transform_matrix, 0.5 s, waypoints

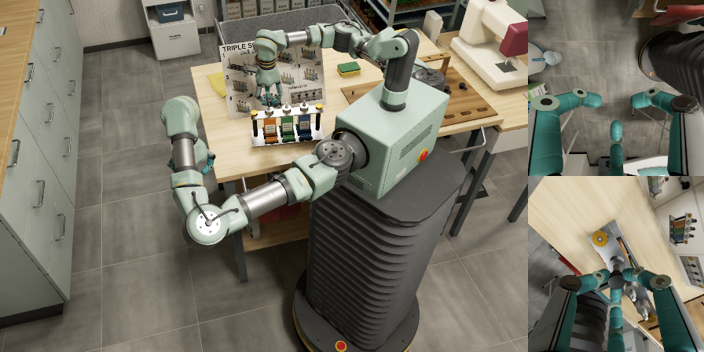R 550 -38 184, -2 1 -100, -12 -99 -1, 19, tips 0 -18 147, 17 9 146, -14 8 146. L 321 460 314, 0 0 -100, 0 -100 0, 44, tips 0 30 132, 26 -15 133, -26 -15 133. Base. Camera -440 865 1231, 51 -44 -74, -69 -72 -4
right matrix: 0.993 -0.121 -0.015 0.550 -0.120 -0.993 0.010 -0.038 -0.016 -0.008 -1.000 0.184; gripper: 0.019; thumb: 0.000 -0.018 0.147; index: 0.017 0.009 0.146; middle: -0.014 0.008 0.146
left matrix: 1.000 -0.004 0.001 0.321 -0.004 -1.000 -0.003 0.460 0.001 0.003 -1.000 0.314; gripper: 0.044; thumb: 0.000 0.030 0.132; index: 0.026 -0.015 0.133; middle: -0.026 -0.015 0.133
base: 0.000 0.000 0.000

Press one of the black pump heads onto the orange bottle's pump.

right matrix: 0.992 -0.122 -0.017 0.550 -0.122 -0.992 0.010 -0.038 -0.018 -0.008 -1.000 0.177; gripper: 0.004; thumb: 0.001 -0.001 0.138; index: -0.001 -0.005 0.134; middle: 0.001 -0.002 0.137
